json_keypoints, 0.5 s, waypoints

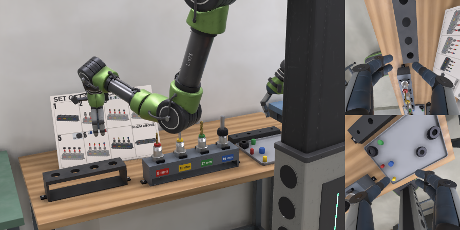R 435 -341 995, 0 0 -100, -56 -83 0, 53, tips 0 -35 145, 12 35 147, -12 35 147. L 559 368 1057, -1 0 -100, 92 -39 0, 41, tips 0 29 145, 12 -28 147, -12 -29 147. Base. Camera -957 954 1690, 81 -47 -35, -51 -86 -3
{"right": {"points": [434.9, -341.8, 1115.5, 455.3, -311.0, 995.6, 414.2, -371.5, 995.4], "thumb": [0.0, -35.5, 145.5], "index": [11.5, 34.8, 146.6], "middle": [-11.5, 34.6, 146.7]}, "left": {"points": [559.6, 368.0, 1177.1, 586.9, 355.9, 1056.9, 530.9, 379.5, 1057.2], "thumb": [0.0, 29.3, 145.0], "index": [11.5, -28.3, 146.8], "middle": [-11.5, -28.7, 146.6]}, "base": [0.0, 0.0, 0.000]}

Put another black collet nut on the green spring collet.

{"right": {"points": [421.0, -426.8, 1021.6, 435.7, -394.1, 901.3, 405.7, -461.5, 901.9], "thumb": [0.0, -35.7, 145.5], "index": [11.5, 34.9, 146.7], "middle": [-11.5, 35.4, 146.7]}, "left": {"points": [559.8, 367.6, 1177.0, 587.2, 355.5, 1056.9, 530.9, 379.3, 1057.2], "thumb": [0.0, 29.4, 145.0], "index": [11.5, -28.6, 146.9], "middle": [-11.5, -29.7, 146.5]}, "base": [-0.1, -0.1, 0.000]}
